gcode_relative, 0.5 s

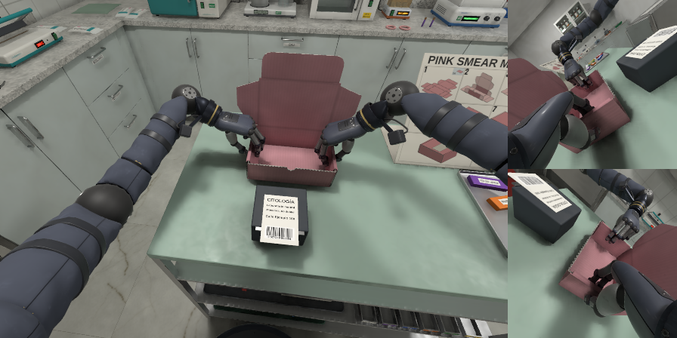R 569 -213 912, 0 -3 -100, 14 99 -3, 3, tips 16 37 123, 25 55 124, 4 56 123, -10 43 56, -22 41 50. L 597 10 917, -6 -34 -94, 12 93 -34, 13, tips 15 -36 123, 23 -63 125, 6 -63 125, -10 -42 60, -21 -41 54. Base. Head 0 49. Camera 126 2 1381, 66 0 -75, 0 -100 0

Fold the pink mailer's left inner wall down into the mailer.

T1 G91 G1 X0.0 Y0.0 Z0.0 A0.0 B0.0 C0.0 S0.1
T2 G91 G1 X-0.5 Y0.0 Z0.1 A0.0 B0.0 C0.0 S0.0
T2 M100 (thumb) 1.0 -5.3 -3.3
T2 M100 (index) -0.7 2.4 -1.4
T2 M100 (middle) 0.5 2.4 -1.0
T2 M100 (little) -0.4 0.0 -1.0
